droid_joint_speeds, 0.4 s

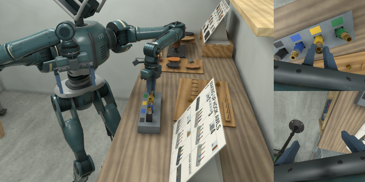R joints 114 50 -85 107 -75 104 -106, 428 -217 1115, 14 0 -99, 26 97 4, 110. L joints 99 52 -97 123 95 -87 85, 373 183 942, 0 0 -100, -24 97 0, 22. Torso joints 357. Base. Camera 1251 -540 1565, -71 51 -48, 59 80 -2

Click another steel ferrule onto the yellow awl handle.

[-0.01, -0.01, -0.01, -0.01, -0.01, 0.00, 0.00, 0.00, -0.07, 0.00, -0.12, -0.01, -0.12, 0.12, -0.01, 0.90, 0.002, 0.000, 0.000, 0.000]
